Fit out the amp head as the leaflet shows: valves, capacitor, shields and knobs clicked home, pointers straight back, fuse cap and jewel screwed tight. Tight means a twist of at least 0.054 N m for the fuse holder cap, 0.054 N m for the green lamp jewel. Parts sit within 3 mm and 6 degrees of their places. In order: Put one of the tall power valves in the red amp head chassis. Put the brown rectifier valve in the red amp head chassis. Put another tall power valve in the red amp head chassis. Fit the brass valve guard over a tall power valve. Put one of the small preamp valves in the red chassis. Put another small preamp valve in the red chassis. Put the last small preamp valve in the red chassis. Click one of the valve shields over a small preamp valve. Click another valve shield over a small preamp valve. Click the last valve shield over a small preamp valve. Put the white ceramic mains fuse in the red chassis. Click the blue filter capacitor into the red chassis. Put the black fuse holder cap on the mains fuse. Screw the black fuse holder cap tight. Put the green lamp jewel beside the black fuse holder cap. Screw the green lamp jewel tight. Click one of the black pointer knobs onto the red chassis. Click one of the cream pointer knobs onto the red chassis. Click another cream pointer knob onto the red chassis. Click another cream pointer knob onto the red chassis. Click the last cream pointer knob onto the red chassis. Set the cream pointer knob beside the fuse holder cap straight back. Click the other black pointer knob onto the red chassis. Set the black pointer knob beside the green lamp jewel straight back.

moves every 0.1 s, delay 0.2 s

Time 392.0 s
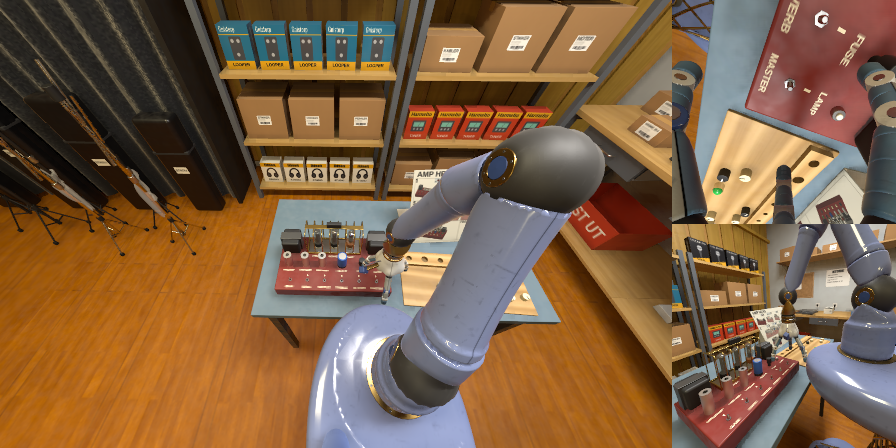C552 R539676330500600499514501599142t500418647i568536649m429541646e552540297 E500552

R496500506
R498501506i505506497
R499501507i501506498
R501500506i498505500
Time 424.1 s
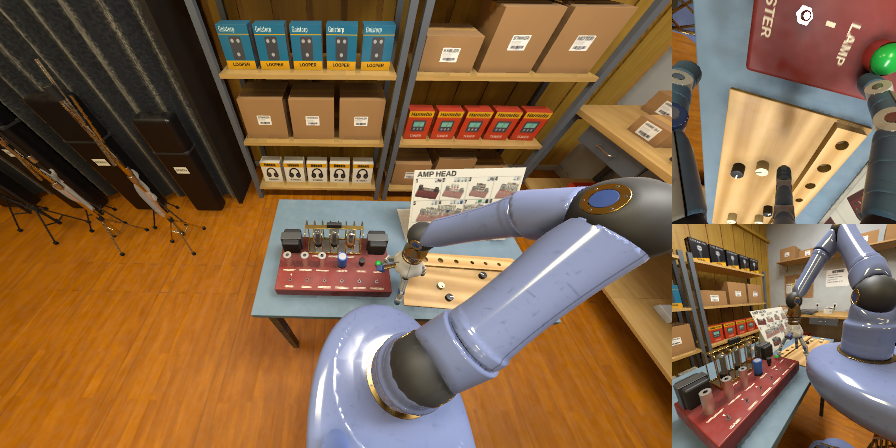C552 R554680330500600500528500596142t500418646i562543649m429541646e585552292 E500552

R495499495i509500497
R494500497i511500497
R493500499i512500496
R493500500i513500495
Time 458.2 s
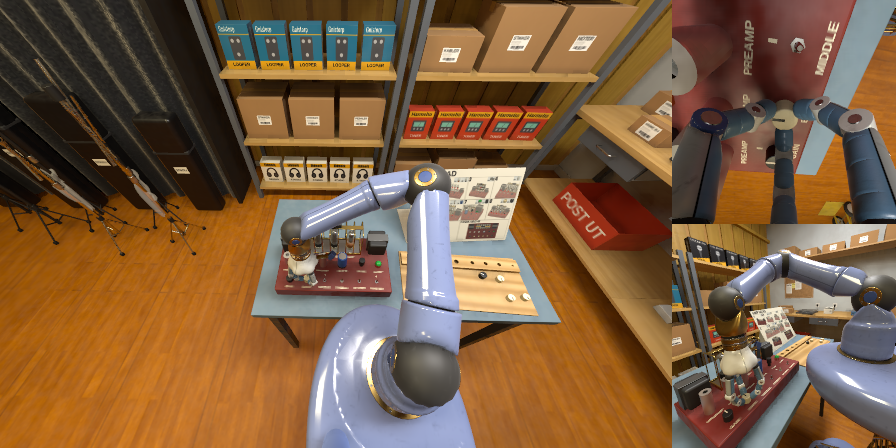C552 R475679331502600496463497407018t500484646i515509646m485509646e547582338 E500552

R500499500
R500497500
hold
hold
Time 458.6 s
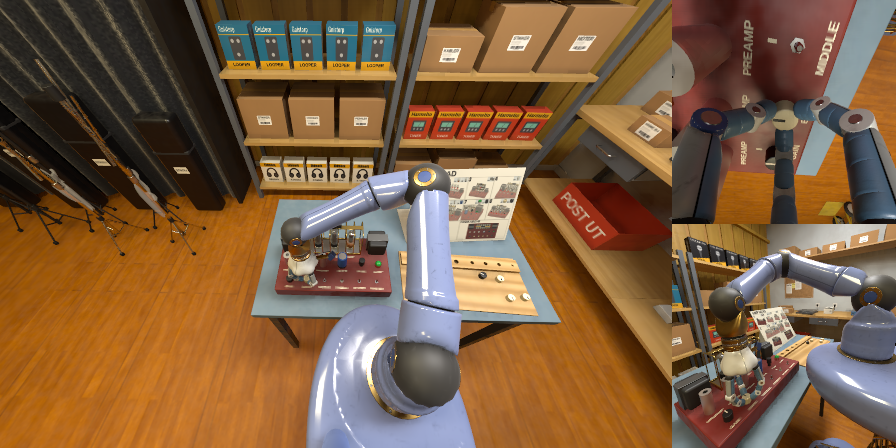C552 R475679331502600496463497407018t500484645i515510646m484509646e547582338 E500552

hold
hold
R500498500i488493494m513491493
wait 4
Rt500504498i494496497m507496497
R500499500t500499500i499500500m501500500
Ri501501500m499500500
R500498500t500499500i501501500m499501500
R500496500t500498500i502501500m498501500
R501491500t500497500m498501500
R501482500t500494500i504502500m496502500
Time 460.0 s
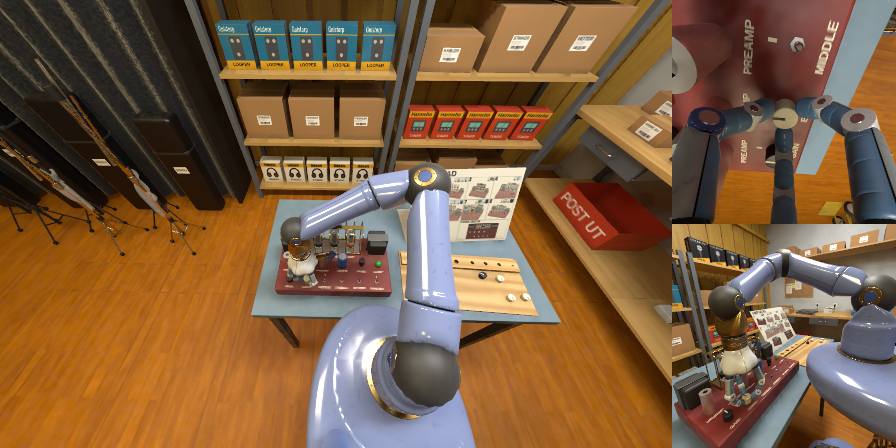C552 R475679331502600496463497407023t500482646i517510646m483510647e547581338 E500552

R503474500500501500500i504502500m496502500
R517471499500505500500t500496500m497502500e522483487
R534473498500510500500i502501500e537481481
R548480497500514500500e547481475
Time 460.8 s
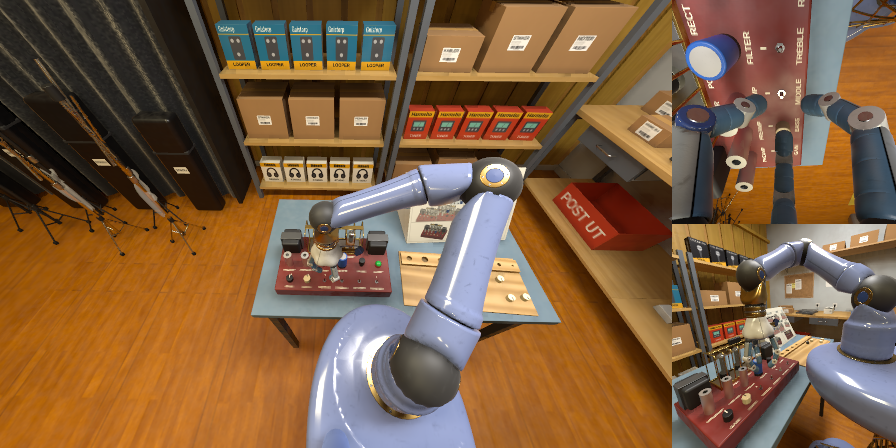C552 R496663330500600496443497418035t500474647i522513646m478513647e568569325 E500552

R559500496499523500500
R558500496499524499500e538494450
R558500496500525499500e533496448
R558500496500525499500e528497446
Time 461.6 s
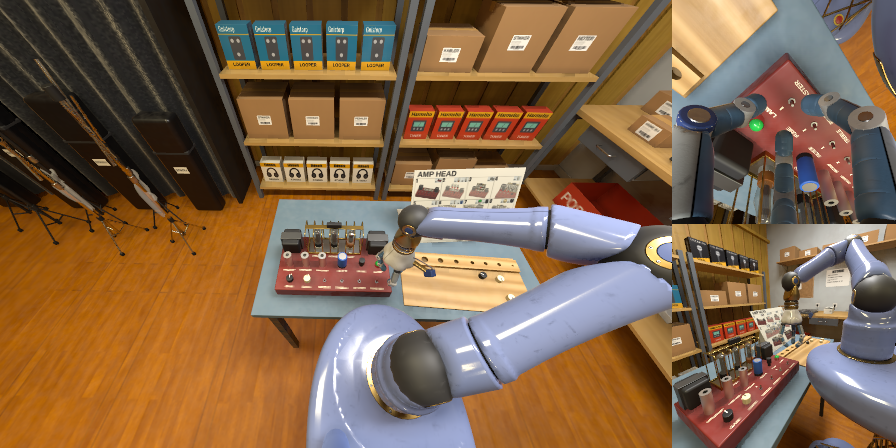C552 R546662327498600497403497474036t500474647i522513646m478513647e601564283 E500552

R559500496500528498500
R559500496500528499500
R558500497500528499500
R558500497500528498500e500501477
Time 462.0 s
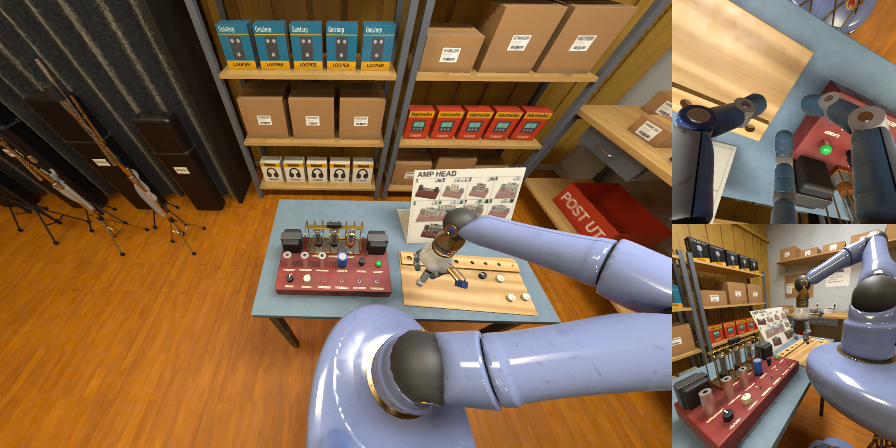C552 R571662325497600498401497515036t500474647i522513646m478513647e605564263 E500552

R558500497500527498500e501503482
R559500497500527498500e501504486
R558500497500527498500e501504491
R558500497500527498500e503505495
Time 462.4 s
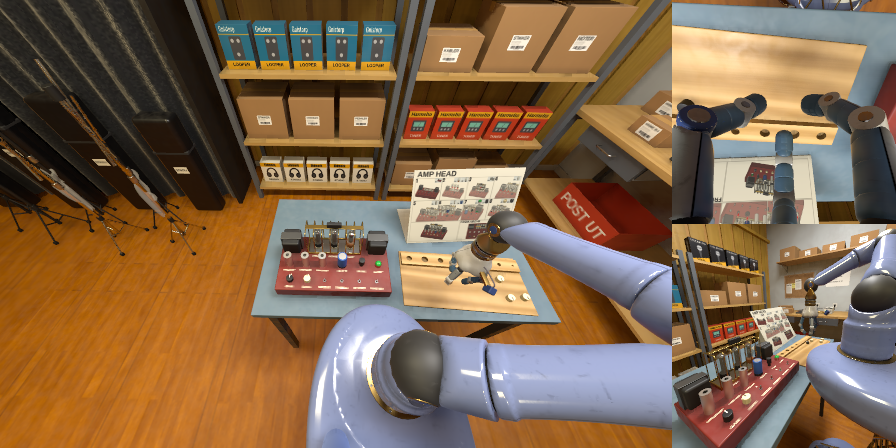C552 R595662324497600499415498553036t500474647i522513646m478513647e605565252 E500552

R559500497500526498500e505506498
R559500497500525499500e506508501
R558501498500524499500e507510504
R557503498500523498500e509513508
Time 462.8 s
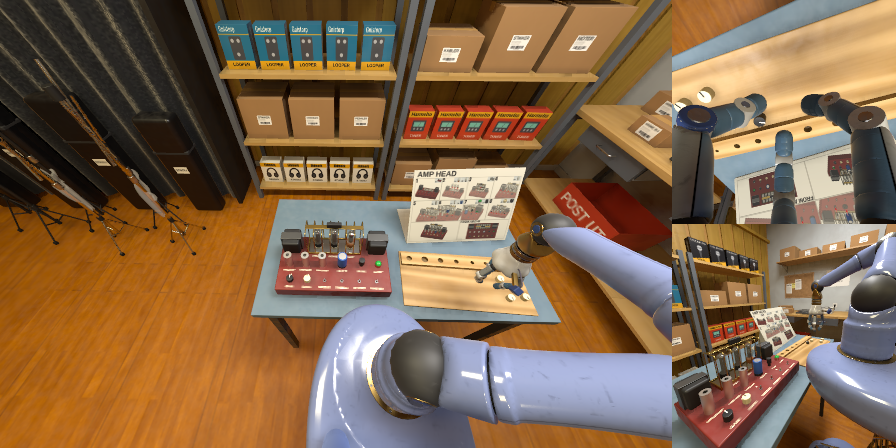C552 R620662322498600500442499581036t500474647i522513646m478513647e606568249 E500552

R558505498500522498500e511516510
R557510497500520498500e513519513
R555516498500519498500e514523516
R547524499499518498500e514526517
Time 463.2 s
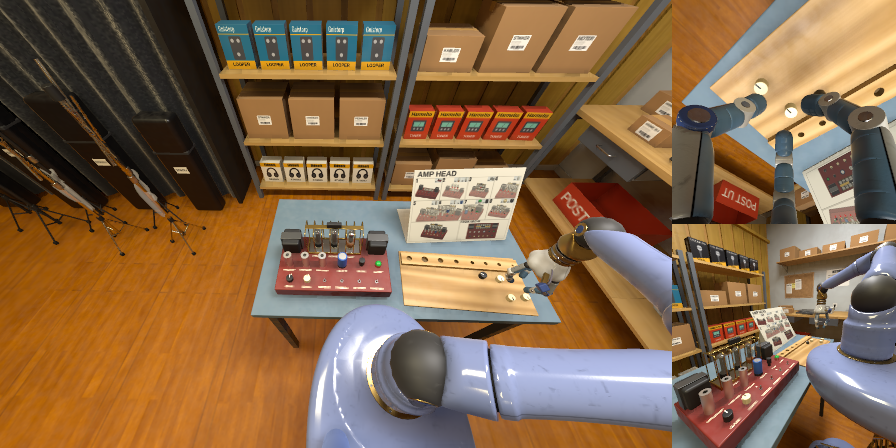C552 R645664321498600501472499596036t500474647i522513646m478513647e610574251 E500552

R539530499500516498500
R525530500500511498500
R512526500500506498500
R504516501500503499500
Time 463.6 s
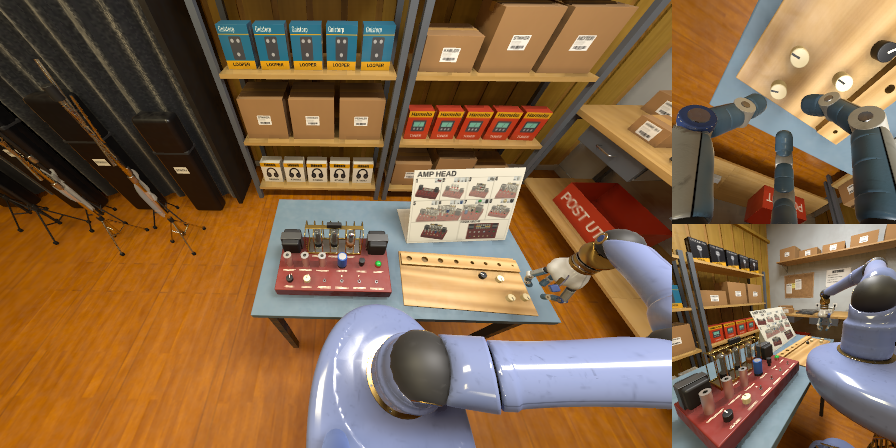C552 R663675319499600500496500600036t500474647i522513646m478513647e616585257 E500552

R501506501
hold
hold
R500509500
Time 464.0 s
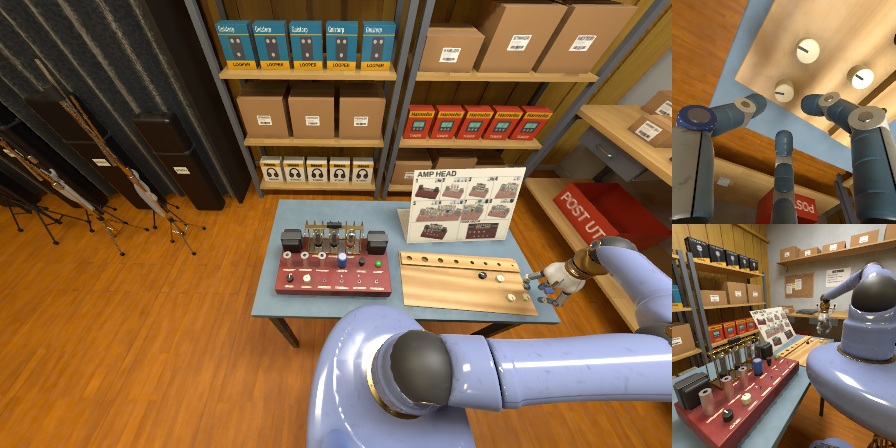C552 R665680320500600500500500600036t500474647i522513646m478513647e618589260 E500552

R500519500
R500523500499499499500
R500522500e504513502
R499519500
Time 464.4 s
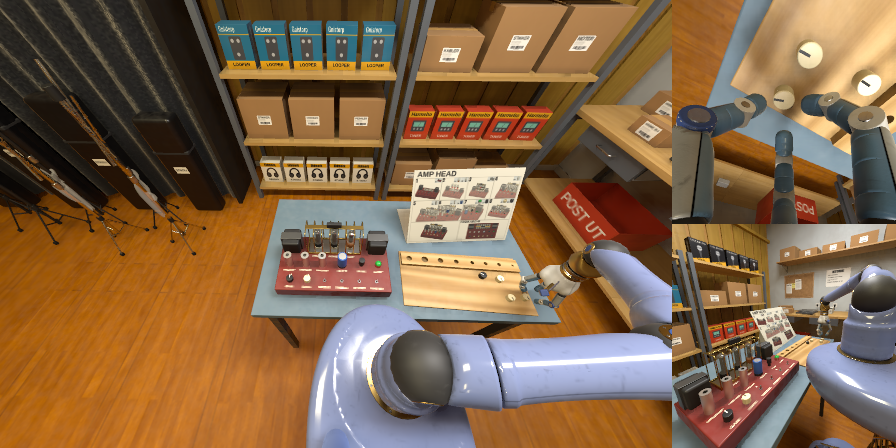C552 R665685320500600500500500600036t500474647i522513646m478513647e618591260 E500552

R500515500
R499508501
hold
hold
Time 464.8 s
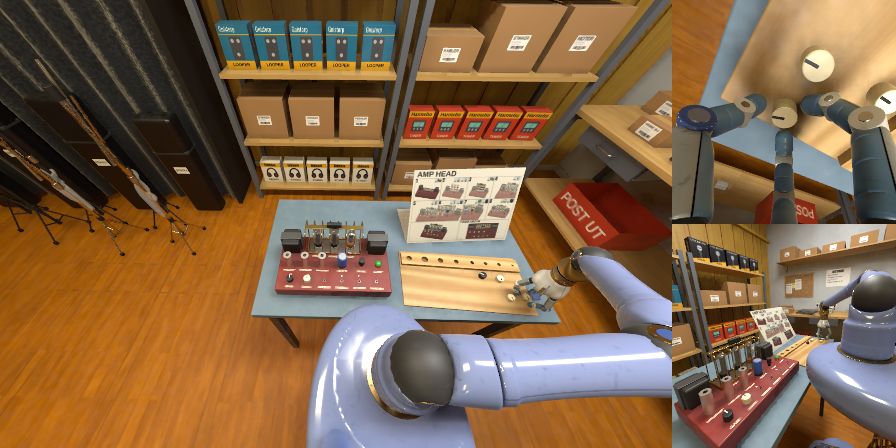C552 R665693320500600499499501600036t500474647i522513646m478513647e620596261 E500552

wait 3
Rt500506500i496497500m504497500
hold
Rt500506500m504497500
Rt500506500i496498500m505498500
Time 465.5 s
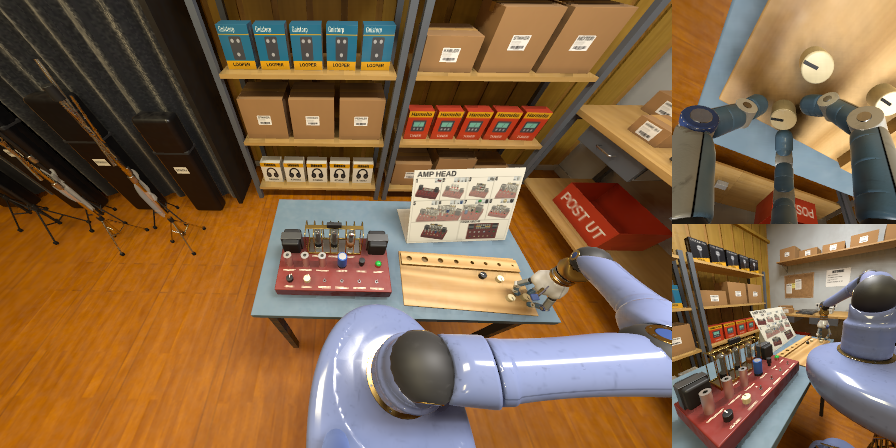C552 R665693320501600499500501600031t500477647i520512646m480512647e620596261 E500552

Rt500506500i496498500m505498500
Rt500506500i496498500m505497500
Rt500503499i498499499m503498499
Rt500507496i493496496m508495495
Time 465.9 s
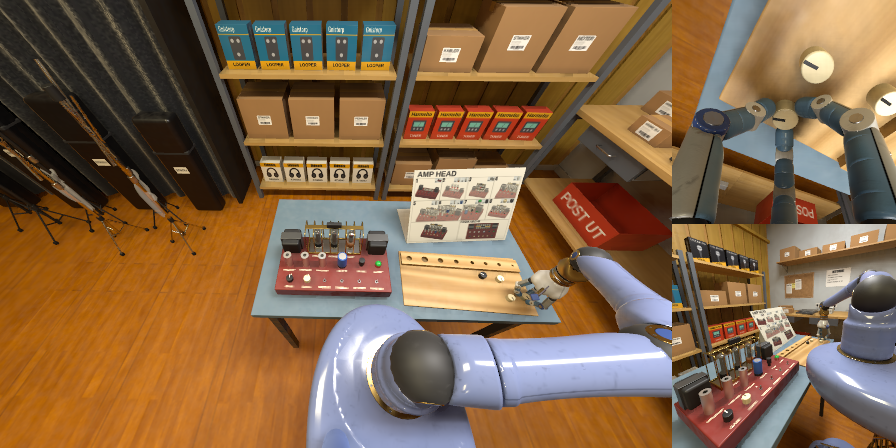C552 R665693320501600499500501600021t500483648i517510647m484510648e620596261 E500552

Rt500510494i488493493m513492492
Rt500512494i486492493m514491492
Rt500511495
R500493500500499500500
R499481500500497500500
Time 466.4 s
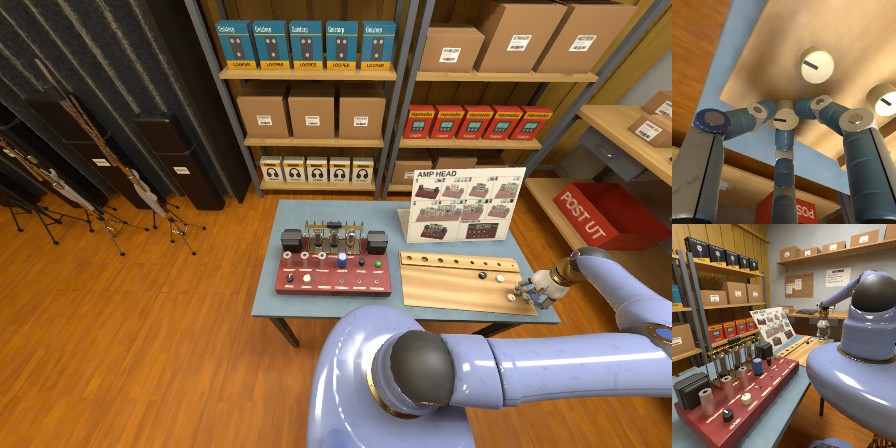C552 R665693320501600499499501600018t500484646i516509646m485509646e620596261 E500552

R493467500500493500500
R485458501500488500500e492474488
R474456501500484501500
R463461502500482501500
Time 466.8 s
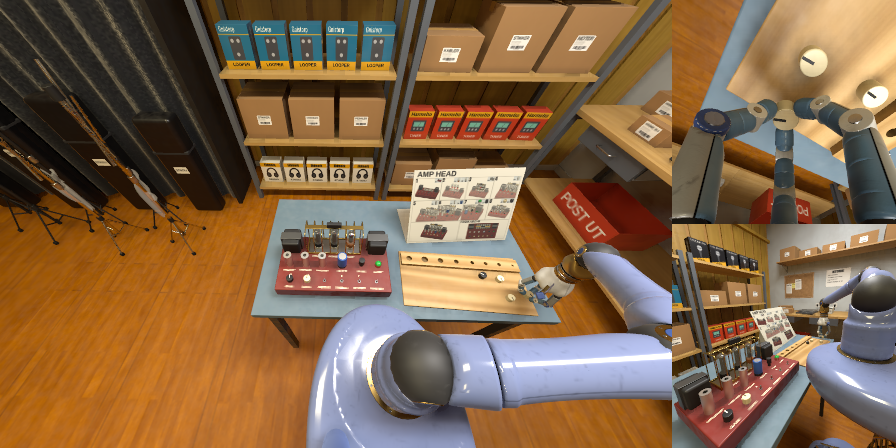C552 R664685320501600500494500600018t500484646i516509646m485509646e618591260 E500552

R454470503500480501500
R448479504500478501500e487476486
R445486504499476501500e489482488
R443492504499475501500e490485491
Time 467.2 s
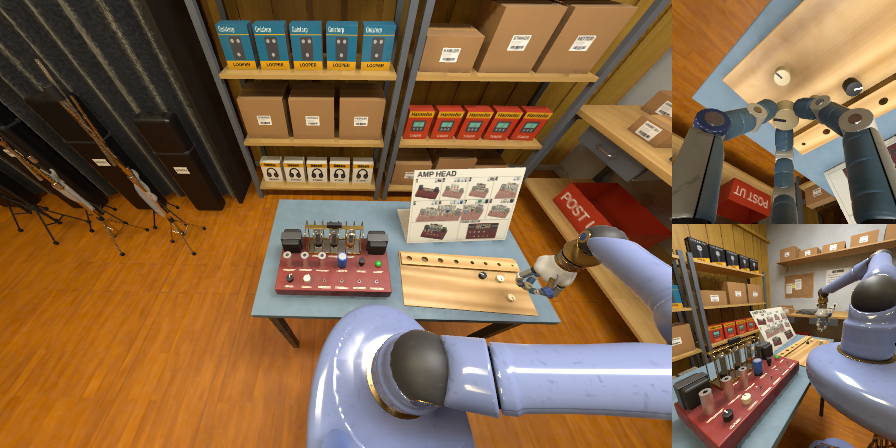C552 R649669321501600500469500595018t500484646i516509646m485509646e613577253 E500552

R441496504500474502500e491487494
R441499503500473502500e493490497
R442500503500473501500e495492500
R441500504499472501500e497494504
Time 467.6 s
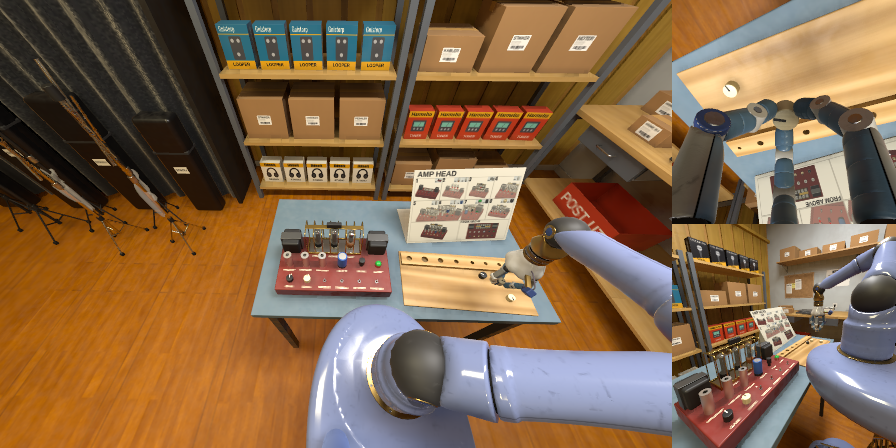C552 R625665322501600500437501578018t500484646i516509646m485509646e608570249 E500552

R443500504499472502500e499496508
R442500504500471502500e500497511
R441500504500470501500e500498515
R441500504500470501500e501499520
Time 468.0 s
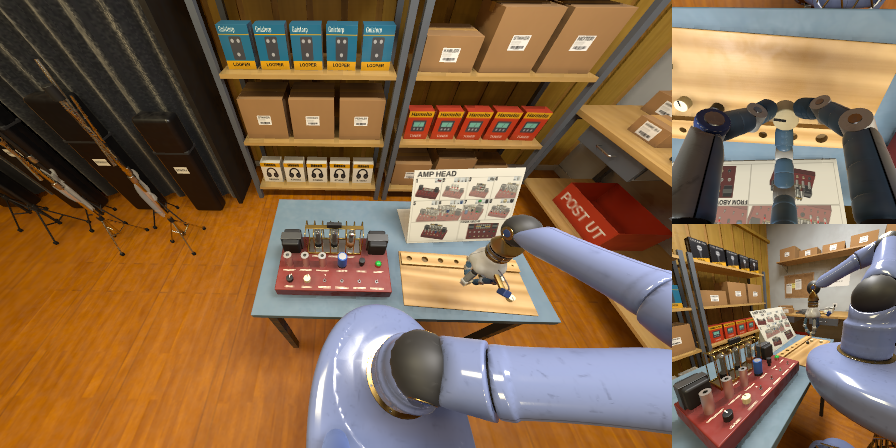C552 R601665323501600500412501547018t500484646i516509646m485509646e606566251 E500552

R442500505500471502500e502500525
R442500504500471502500e501501531
R442501504500471501500e499501537
R442500504500472501500e497502542
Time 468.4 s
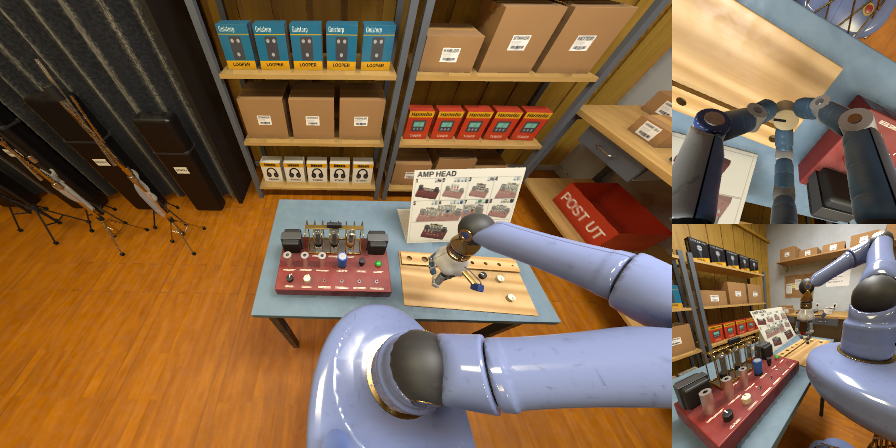C552 R576665325501600500400501505018t500484646i516509646m485509646e605565259 E500552

R441500504500472501500
R441500504499472501500
R441500504499473501500
R441500504500474502500t500510495i486494493m514492492e479506555
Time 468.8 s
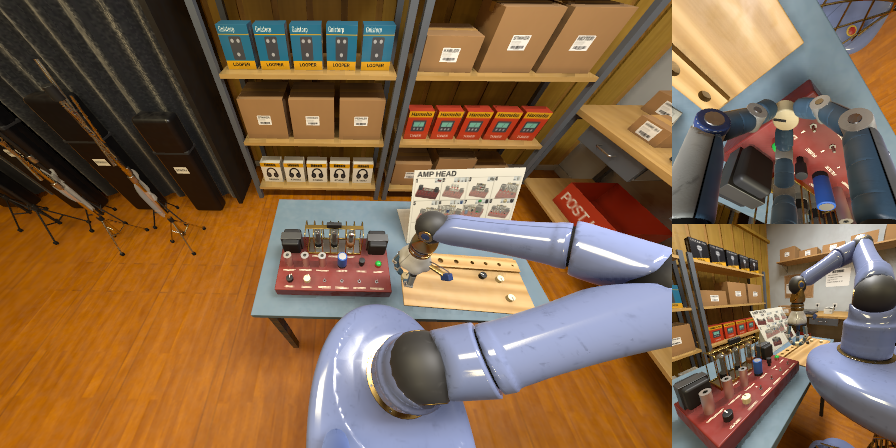C552 R552665327501600500407501464018t500484646i516509646m485509646e603564277 E500552

R442500504500475502500e475508553
R442501504500476501500e469507553
R442502504500478501500e462508551
R441503504500479501500e458510548
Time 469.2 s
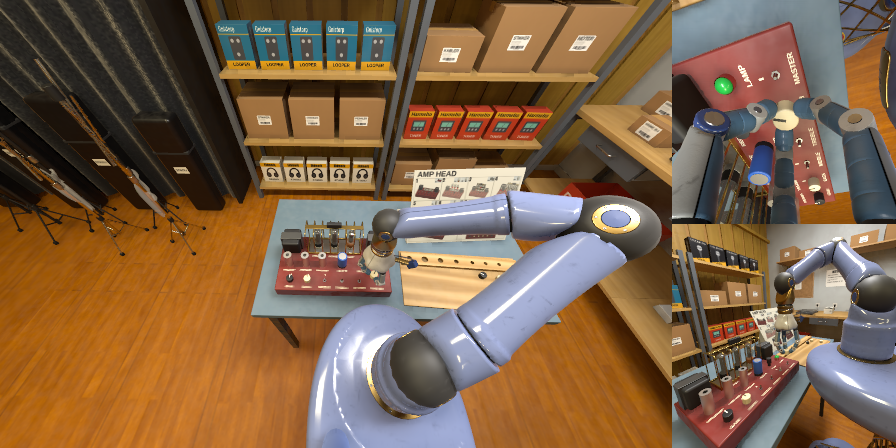C552 R527665328501600500427500431018t500485646i516509646m485509646e593565301 E500552

R445506503500481501500
R448509503500483501500
R458513503500487501500
R473517502500492501500
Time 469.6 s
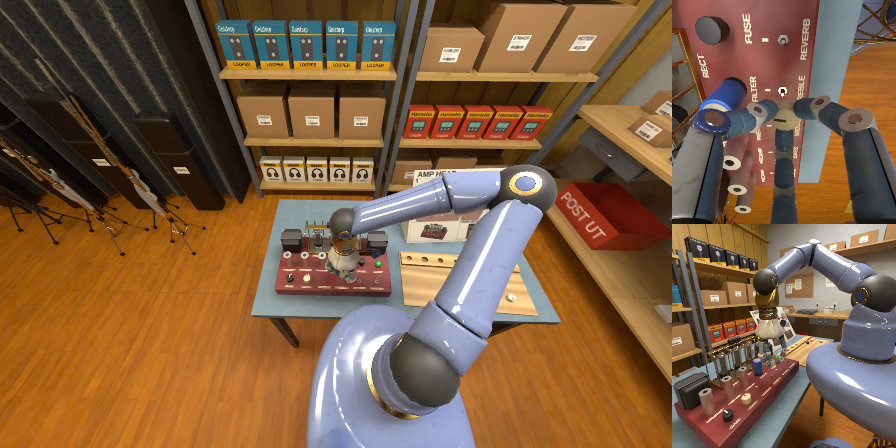C552 R503667330501600500452500412018t500485646i516509646m484509646e575569321 E500552

R487514501500496501500
R496507500
hold
R500500500501500501500
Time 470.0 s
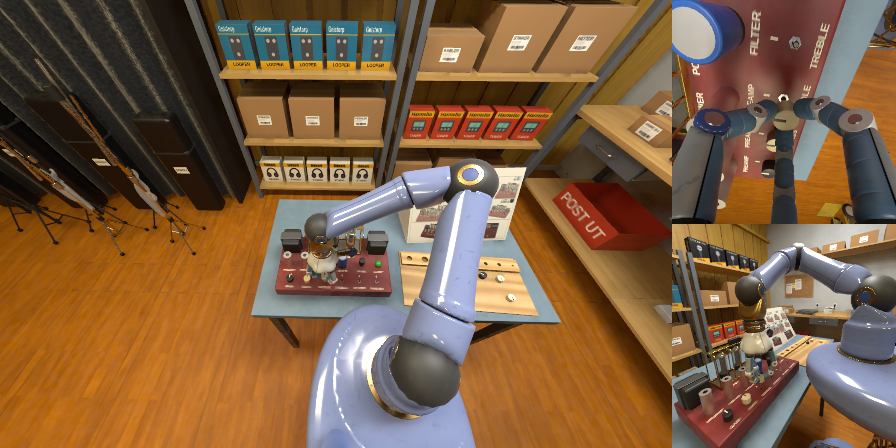C552 R490673330501600499465499406018t500485646i516509646m484509646e562574331 E500552

hold
hold
hold
hold
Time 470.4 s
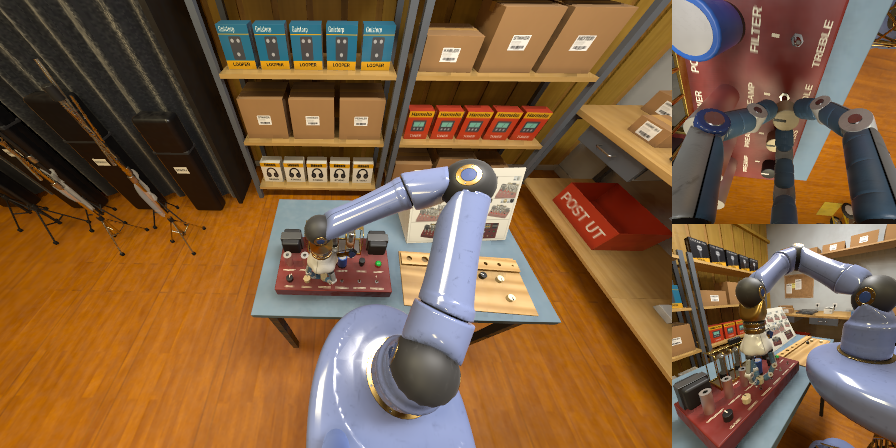C552 R490673331500600500465500406018t500485646i516509646m484509646e562574331 E500552

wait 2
R501501500499500500500
R501503500498499499500
R500504500497499499500e500509505
R500505500497500499500
R501505500498500499500
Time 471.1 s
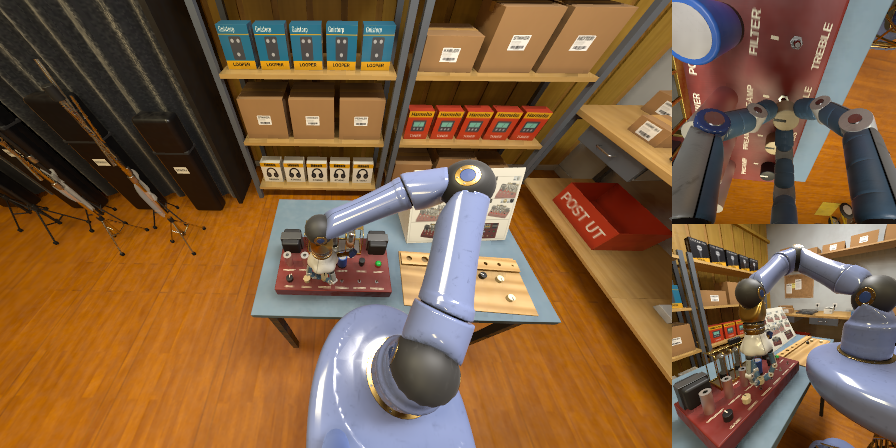C552 R490674331501600498466498406018t500485646i516509646m484509646e562575331 E500552

R500504501
R499504502
R500504502
R500504501
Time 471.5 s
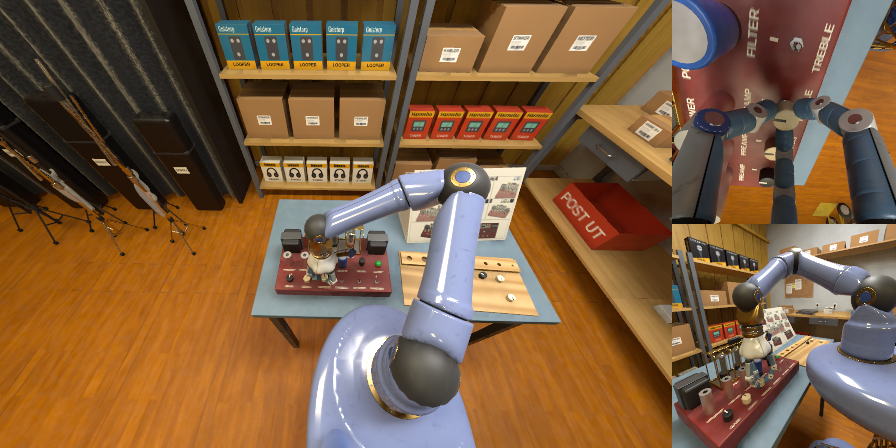C552 R490676331502600495466496406018t500485646i516509646m484509646e562577333 E500552

R500504500
R500505499
R500505499
R500505500
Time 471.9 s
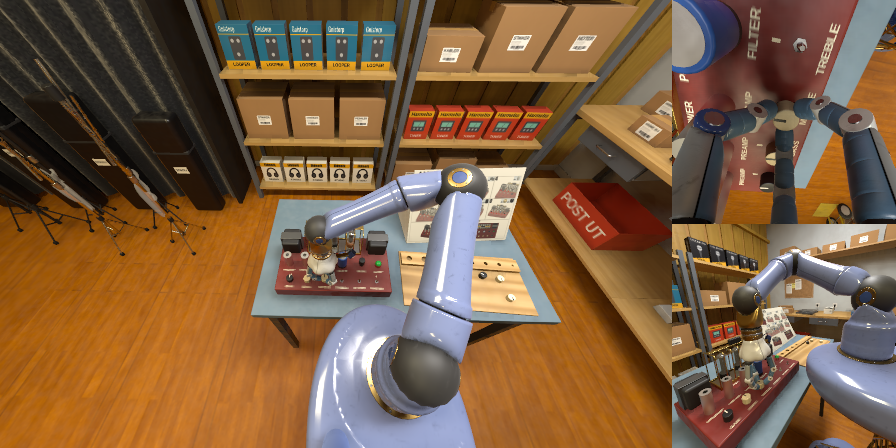C552 R490678331502600495466496406018t500485646i516509646m484509646e561578334 E500552

R500505500
R500505500
R500500500
R500498500
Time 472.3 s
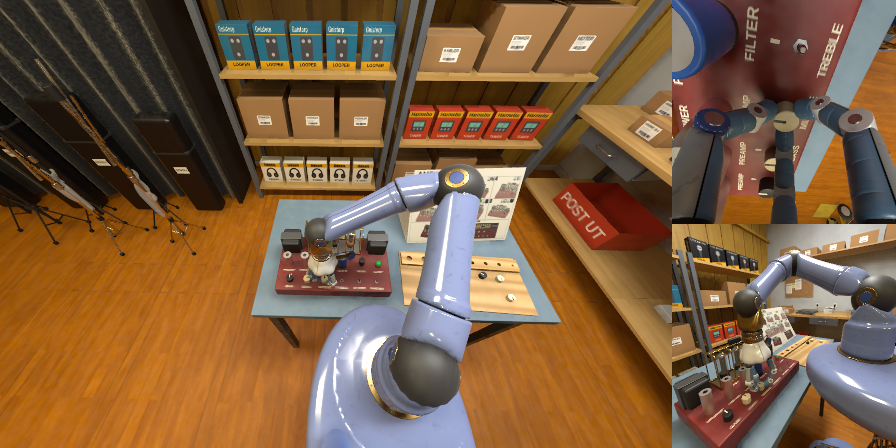C552 R490680331502600495466496406018t500485646i515509646m485509646e561579334 E500552

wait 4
R500499500t500509496i487494493m514493493
Rt500506498i490496496m511495496
R500499500
Rm512495495
Ri490496495
hold
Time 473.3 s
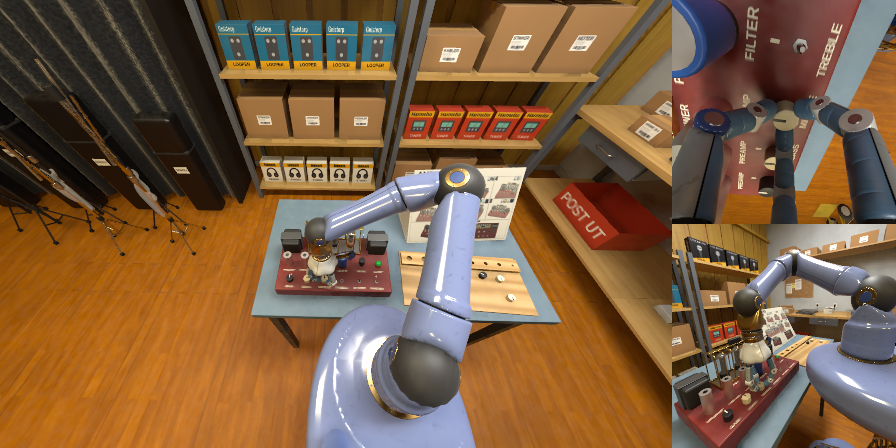C552 R490679331502600495466496406019t500484647i516510646m484510647e561579334 E500552

hold
R500499500
hold
hold
Rt500507497i489495495m512493494
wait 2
Rt500503498i494498497m506497497
R501500500t500501500i499500500m501500500
Rt500499500i501500500m499501500
R500498500t500498500i501501500m499501500
R500496500t500498500i502501500m499501500
R500492500t500497500i502501500m498501500
R500482500t500492500i506503500m495503500
R503474499i505502500m496502499
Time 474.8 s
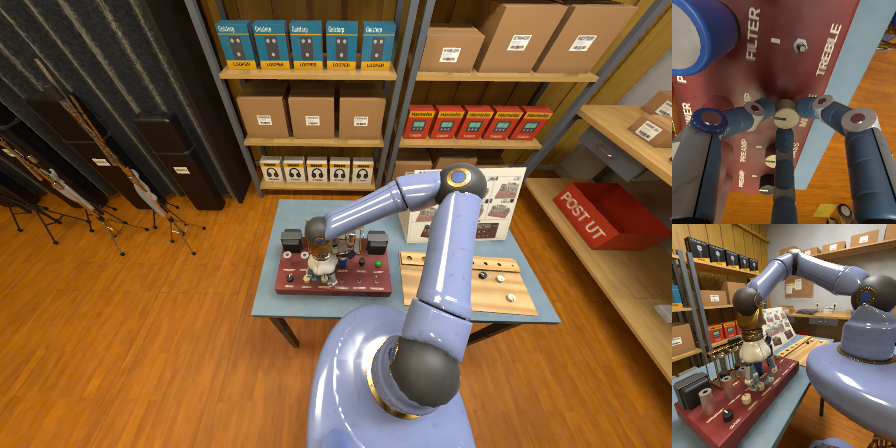C552 R490678331502600496466496406024t500482647i518511646m482511647e561578334 E500552

R517470498500504500500i503501500e522484482
R532473497500509500500
R546481497500513500500
R554489496499516500500e548488459
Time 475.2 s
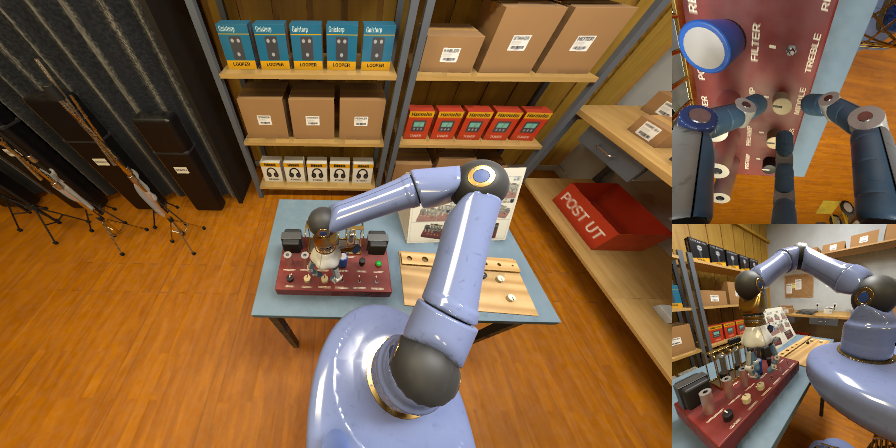C552 R495667331501600496462497407035t500474647i522513647m478513646e566573329 E500552

R557494495499518500500e548493455
R558497495500519499500e543494452
R557498496500520499500e538495449
R556499496500521499500e533497448
